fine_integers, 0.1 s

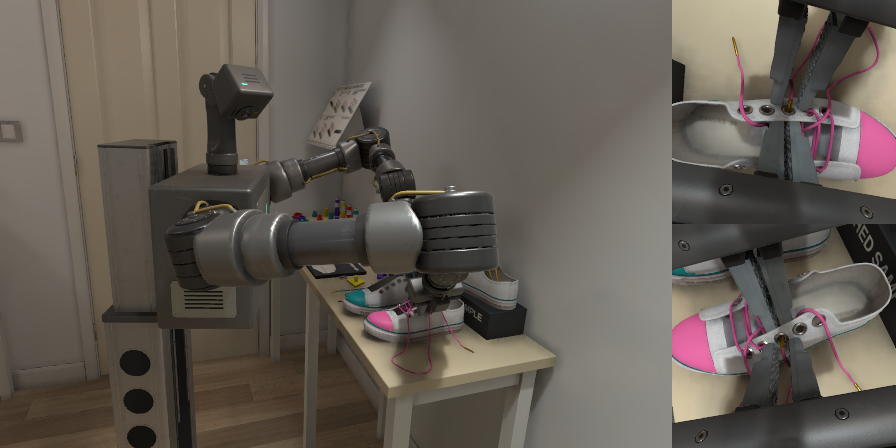R 505 -22 82, 3 62 -79, 98 13 14, 12. L 501 15 81, 18 -37 -91, -98 -12 -14, 3. Base. Camera 228 -906 507, 7 97 -25, 100 -6 4
50510,-2159,8210,-16966,-20312,-7340,1238,50057,1453,8130,21643,-19678,5883,318,0,0,0

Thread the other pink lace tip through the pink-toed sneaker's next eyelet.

50593,-2920,9111,-16973,-20321,-7339,1187,50031,1563,8019,21809,-19632,5614,572,1,0,-3
